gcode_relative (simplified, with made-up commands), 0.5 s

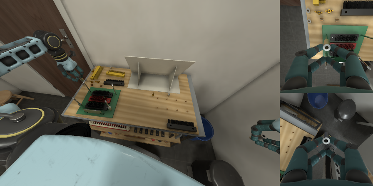R 348 -353 234, 0 0 -100, -68 -73 0, 12, tips 18 -14 131, 19 14 131, -19 6 128, -19 -7 128. L 345 539 200, 0 1 -100, 28 -96 -1, 11, tips 19 15 131, 19 -13 131, -19 -7 128, -19 5 128. Base. Head 23 54. Camera 119 29 608, 54 23 -81, 39 -92 0

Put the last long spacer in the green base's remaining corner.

T1 G91 G1 X0.0 Y0.0 Z0.0 A0.0 B0.0 C0.0 S0.0
T2 G91 G1 X0.2 Y0.2 Z-6.1 A0.0 B0.0 C0.0 S0.0
